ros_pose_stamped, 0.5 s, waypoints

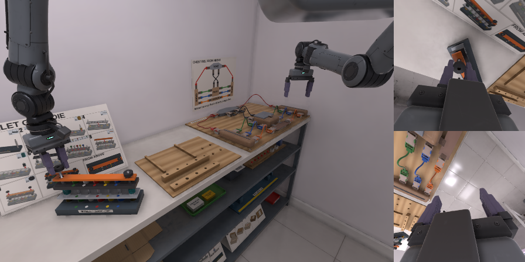R 590 -188 259, 0 0 -100, 0 -100 0, 94. L 60 716 156, 0 0 -100, 87 -49 0, 29. Base. Camera -407 239 490, 91 8 -40, 8 -100 -2
right_pose: {position: {x: 0.5899, y: -0.1881, z: 0.2585}, orientation: {x: 1.000, y: 0.000, z: 0.000, w: 0.000}}
right_gripper: {position: 0.0940}
left_pose: {position: {x: 0.0602, y: 0.7164, z: 0.1561}, orientation: {x: -0.862, y: -0.507, z: 0.001, w: 0.001}}
left_gripper: {position: 0.0286}
base: {forward: 0.0000, left: 0.0000, turn_left: 0.000}

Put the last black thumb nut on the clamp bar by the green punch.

right_pose: {position: {x: 0.5899, y: -0.1879, z: 0.2585}, orientation: {x: 1.000, y: 0.000, z: 0.000, w: 0.000}}
left_pose: {position: {x: 0.0602, y: 0.7166, z: 0.1508}, orientation: {x: -0.862, y: -0.506, z: 0.001, w: 0.002}}
left_gripper: {position: 0.0227}
base: {forward: -0.0001, left: 0.0001, turn_left: 0.000}
